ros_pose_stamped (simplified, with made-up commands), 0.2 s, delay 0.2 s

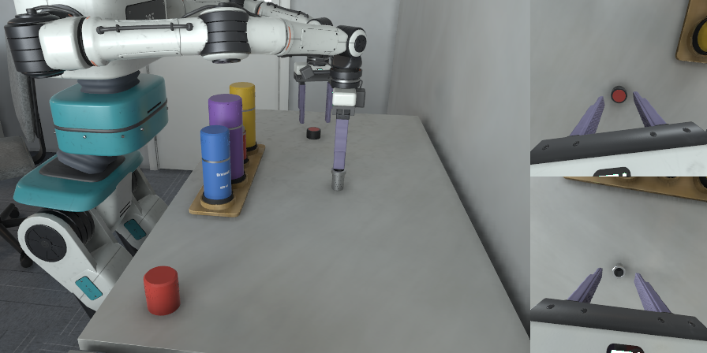R 562 35 84, 0 -1 -100, -1 100 -1, 76. L 485 376 61, 0 0 -100, -96 -27 0, 68. Base. Camera 552 -970 501, -15 89 -43, 99 16 0
right_pose: {position: {x: 0.5625, y: 0.0348, z: 0.0839}, orientation: {x: 0.005, y: -1.000, z: 0.003, w: 0.002}}
right_gripper: {position: 0.0756}
left_pose: {position: {x: 0.4848, y: 0.3756, z: 0.0611}, orientation: {x: 0.796, y: -0.605, z: -0.002, w: 0.001}}
left_gripper: {position: 0.0680}
base: {forward: 0.0000, left: 0.0000, turn_left: 0.000}

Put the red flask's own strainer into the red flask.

right_pose: {position: {x: 0.5637, y: 0.0347, z: 0.0620}, orientation: {x: 0.009, y: -1.000, z: -0.002, w: -0.002}}
right_gripper: {position: 0.0566}
left_pose: {position: {x: 0.4848, y: 0.3752, z: 0.0615}, orientation: {x: 0.796, y: -0.605, z: -0.002, w: 0.001}}
base: {forward: -0.0001, left: 0.0000, turn_left: 0.000}
